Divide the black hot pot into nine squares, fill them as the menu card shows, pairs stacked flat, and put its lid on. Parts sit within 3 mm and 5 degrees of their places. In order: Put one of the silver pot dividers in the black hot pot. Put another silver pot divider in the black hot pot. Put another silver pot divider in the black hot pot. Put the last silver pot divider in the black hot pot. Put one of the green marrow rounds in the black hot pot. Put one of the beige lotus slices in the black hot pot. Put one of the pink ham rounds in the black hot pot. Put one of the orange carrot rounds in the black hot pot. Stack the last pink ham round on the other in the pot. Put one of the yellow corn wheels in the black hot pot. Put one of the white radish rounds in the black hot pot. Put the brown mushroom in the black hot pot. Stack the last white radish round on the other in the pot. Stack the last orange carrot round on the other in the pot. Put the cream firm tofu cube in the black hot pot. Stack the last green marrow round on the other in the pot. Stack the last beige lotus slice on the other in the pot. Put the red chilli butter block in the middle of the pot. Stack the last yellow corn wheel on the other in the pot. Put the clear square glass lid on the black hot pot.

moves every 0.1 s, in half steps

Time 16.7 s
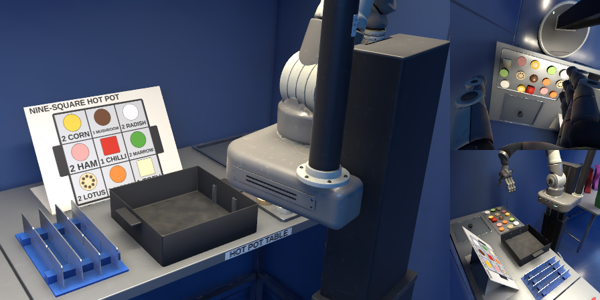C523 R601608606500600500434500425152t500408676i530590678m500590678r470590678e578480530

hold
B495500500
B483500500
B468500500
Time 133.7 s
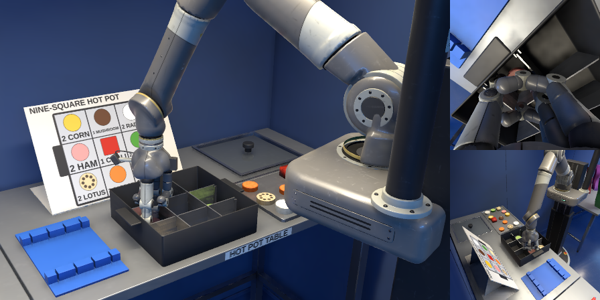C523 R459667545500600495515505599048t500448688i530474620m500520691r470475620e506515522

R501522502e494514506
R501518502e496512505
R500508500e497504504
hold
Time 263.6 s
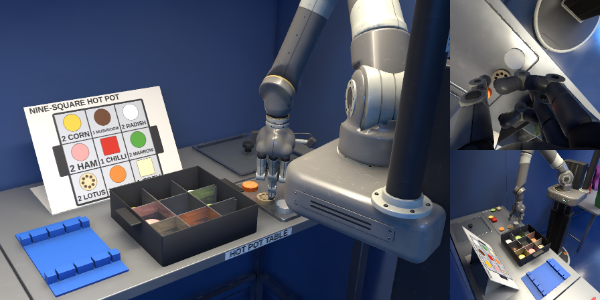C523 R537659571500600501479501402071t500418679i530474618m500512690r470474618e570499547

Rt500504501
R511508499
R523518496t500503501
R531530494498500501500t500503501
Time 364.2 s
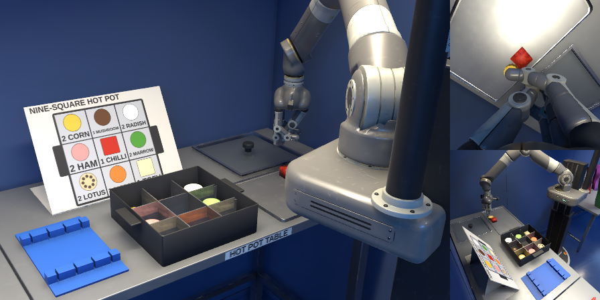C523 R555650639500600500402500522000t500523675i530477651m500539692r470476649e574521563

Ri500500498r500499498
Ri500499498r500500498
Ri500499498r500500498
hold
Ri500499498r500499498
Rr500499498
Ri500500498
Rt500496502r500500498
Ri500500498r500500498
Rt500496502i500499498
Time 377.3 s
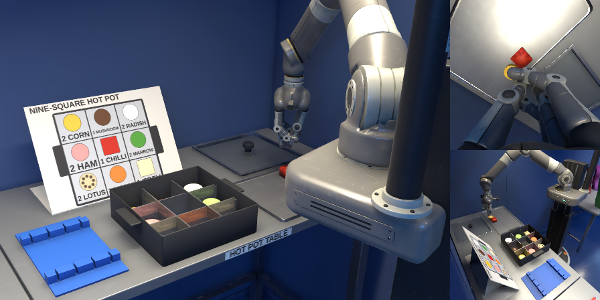C523 R555650639500600500402500522000t500498685i530479656m500518690r470477652e574521563

Rt500484503i500498496r500499496
Rt500486502i500499496r500499496
Rt500483502i500499496r500499496
Rt500479502i500499496r500499496
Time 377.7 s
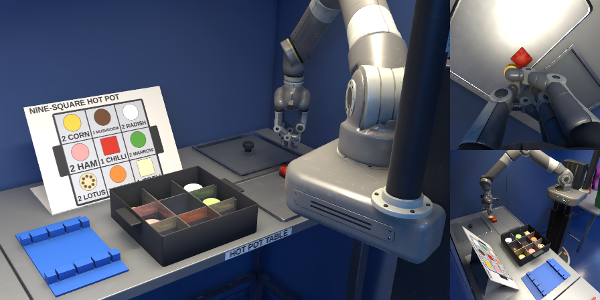C523 R555650639500600500402500522009t500480688i530477651m500513689r470476647e574521563

Rt500479501i500499496r500499496
Rt500479500i500499496r500499496
Rt500479499i500499496r500499496
Rt500479498i500499496r500499496
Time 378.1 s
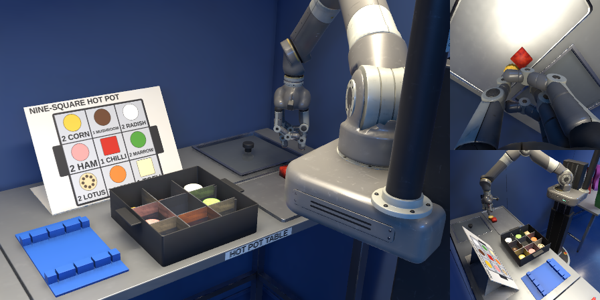C523 R555650639500600500402500522032t500457689i530475646m500513689r470475642e574521563

Rt500479497i500499496r500499496
Rt500479496i500499496r500499496
Rt500479495i500499496r500500496
Rt500479495i500499496r500500496
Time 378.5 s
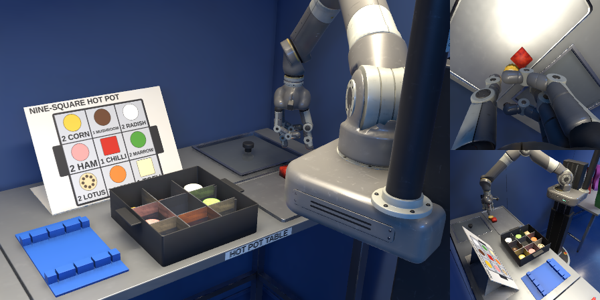C523 R555650639500600500402500522056t500433686i530474641m500513689r470474637e574521563

Rt500480494i500499496r500500496
Rt500480492i500499496r500500496
Ri500500496r500500496
Rt500498499i500500499r500500499
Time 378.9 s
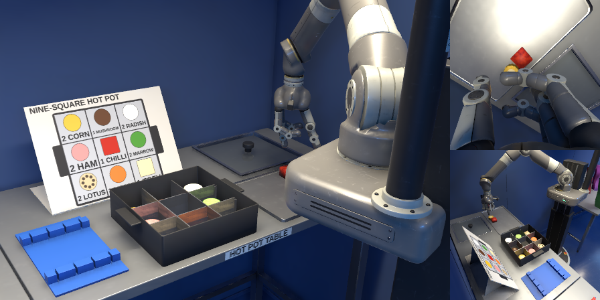C523 R555650639500600500402500522078t500411678i530473636m500513689r470473632e574521563

Rt500498499i500500499r500500499
Rt500498499i500500499r500500499
Rt500498499i500500499r500500499
Rt500498499
Rt500498499i500500499r500500499
Rt500498499
R496504500501500502500t500498499
R485512502501500506500t500498499i500500499r500500499
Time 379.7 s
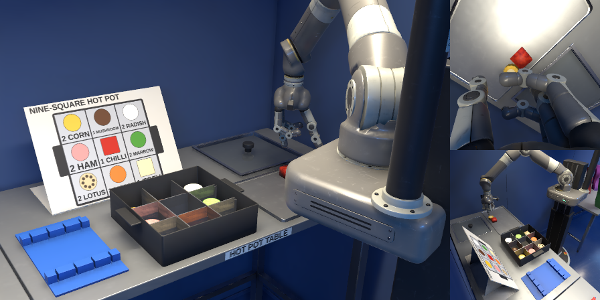C523 R555650639500600501402500522082t500407676i530473634m500513689r470474630e574521563

R479518503501500511500t500498499
R478520506501500511500t500498499
R485516502502500508500t500498499i500500499r500500499
R491508500t500498499
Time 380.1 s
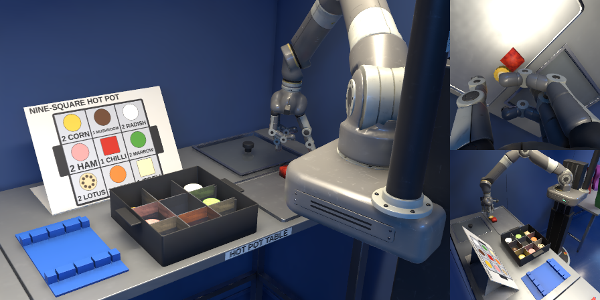C523 R550654640493600501403493522084t500406675i530473633m500513689r470474629e576524565

Rt500498499
Rt500498499i500500499r500500499
Rt500498499
Rt500499500
Ri500500499r500500499
Rt500502501
Rt500503502
Ri500500499r500500499
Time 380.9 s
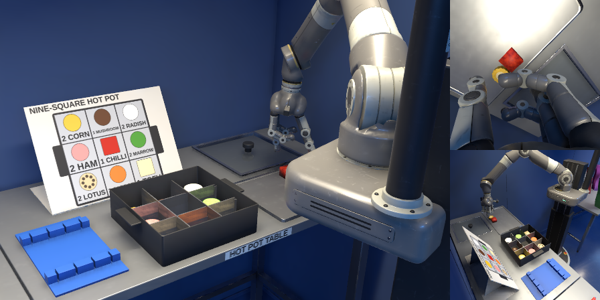C523 R550654640493600502403492522084t500405675i530473631m500513689r470474627e576524565

Rt500503502
Rt500503501
Rt500503501r500500499
Rt500503501i500500499
Rt500503501
Rt500503501r500500499
Rt500503501
Rt500503501i500500499
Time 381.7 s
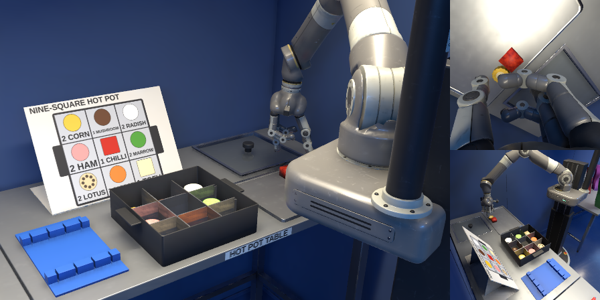C523 R550654640493600502403492522077t500412678i530473630m500513689r470474625e576524565

R500506491t500503501r500500499
R499518478t500503501
R496528468t500503501
R493536467t500503501i500500499r500500499
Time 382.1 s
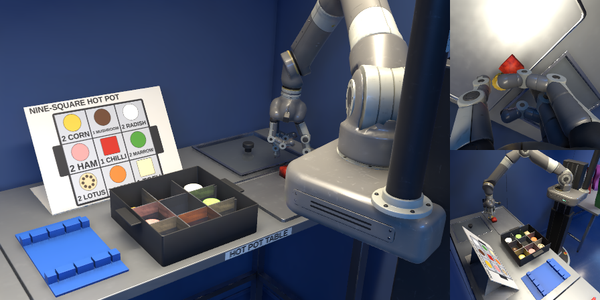C523 R550658636493600502403492522074t500415679i530473629m500513689r470474625e576523564

R495538475t500503501
R498534485t500503501e507514508
R499528494t500503501r500500499
R501526497t500503501i500500499
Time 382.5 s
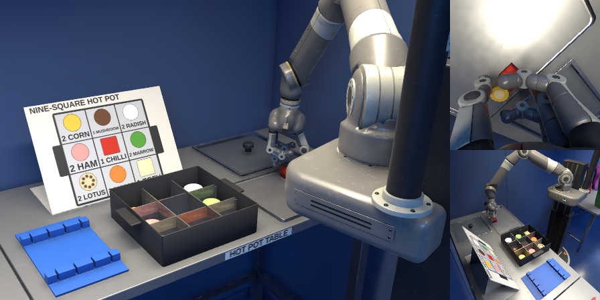C523 R549666632493600502403493522071t500418680i530473628m500513689r470474624e577526566

R500518500t500503501
R500506500t500503501r500500499
Rt500503501
Rt500503501i500500499
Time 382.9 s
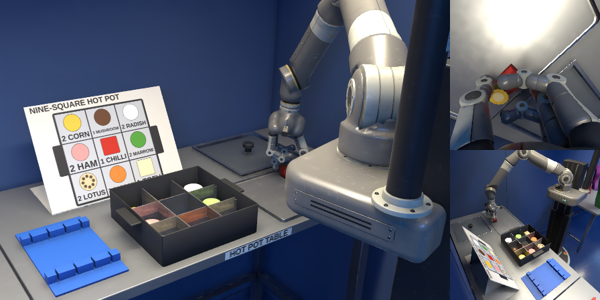C523 R549668632493600502403492522068t500422681i530474627m500513689r470474623e576528566

Rt500503501r500500499
Rt500506502
R499500503t500506502i500500499r500500499
R500500504t500506502r500500499
Rt500506501i500500499r500500499
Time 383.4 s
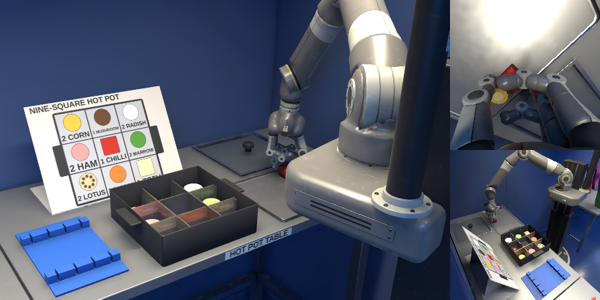C523 R549668633493600502403492522063t500427683i530474626m500513690r470474622e576528567

Rt500506501i500500499r500500499
Rt500506501r500500499
Rt500506501i500500499
Rt500506501r500500499
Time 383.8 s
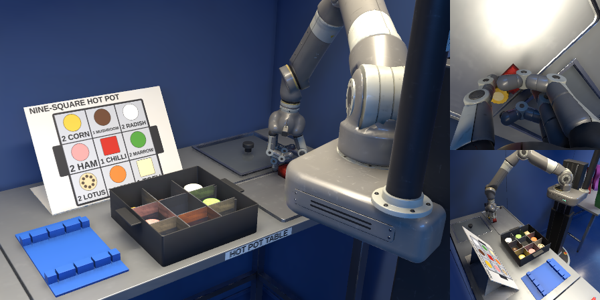C523 R549668633493600502403492522061t500431684i530474625m500515690r470474621e577528567

Rt500506501i500500499
Rt500506501r500500499
hold
hold
R500482500
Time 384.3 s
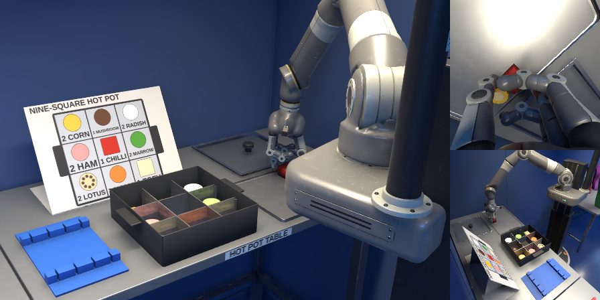C523 R549668633493600502403492522060t500433684i530474625m500516690r470474620e577528567

R499462498
R501440497500510500500
R501424497500520500500
R494418494500528500500
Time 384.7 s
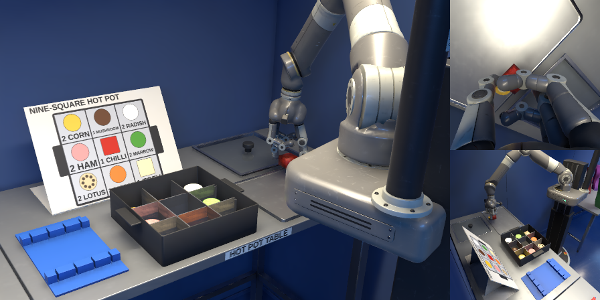C523 R549658633493600503404492527059t500434684i530474625m500517690r470474620e576519562

R485424486500532500500
R468442472499534498500
R453460458497534499500
R440478442497534499500
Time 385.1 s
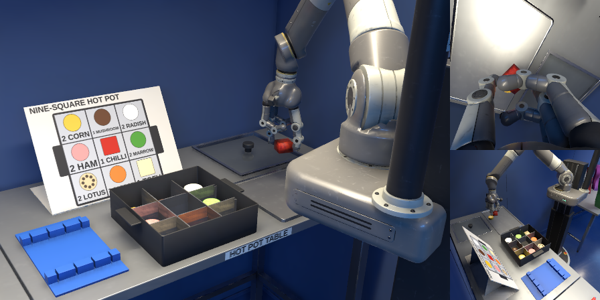C523 R543643627494600504415492552059t500434684i530474625m500517690r470474620e570508554

R431492431500536500500
R427498427499536498500
R427498427499534498500
R429498427499534498500
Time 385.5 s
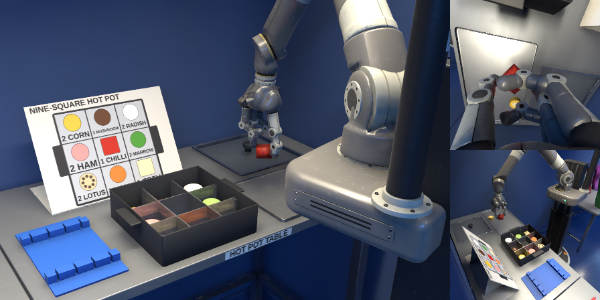C523 R527642611496600506432493573059t500434684i530474625m500517690r470474620e557500546

R432498424498536501500
R433498425500534500500
R431500426499534498500
R428500428499534498500
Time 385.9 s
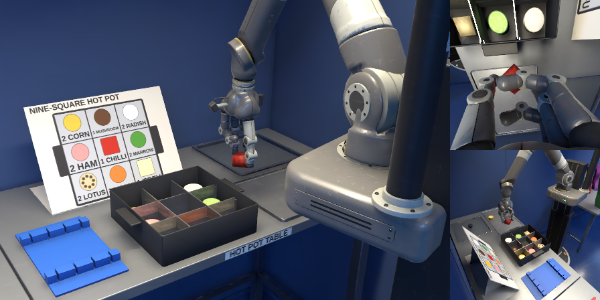C523 R512641595497600506455493589059t500434684i530474625m500517690r470474620e545496536

R428502428500536500500
R428502426498536501500
R429500427498534501500
R429500427499534498500
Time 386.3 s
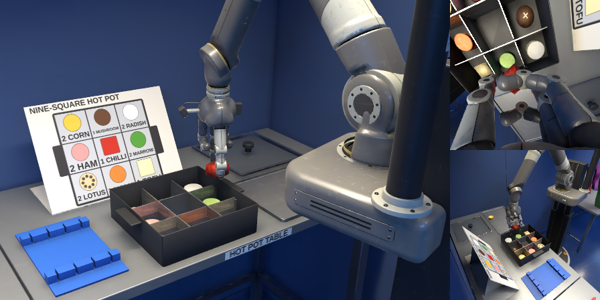C523 R496642579499600506480494598059t500434684i530474625m500517690r470474620e532494526

R429500427499534498500
R432502428500534500500
R439504436500534500500
R460512458500526500500
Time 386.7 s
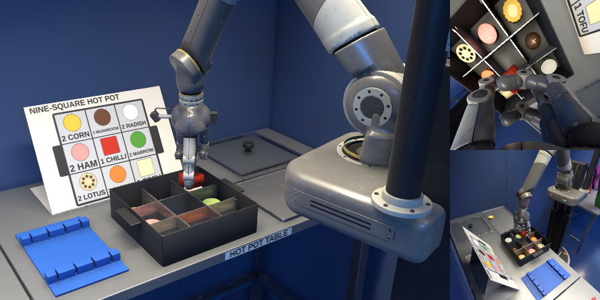C523 R482642565501600506503494600059t500434684i530474625m500517690r470474620e521495514

R480518481500516500500
R494514494500508500500
hold
R502500499
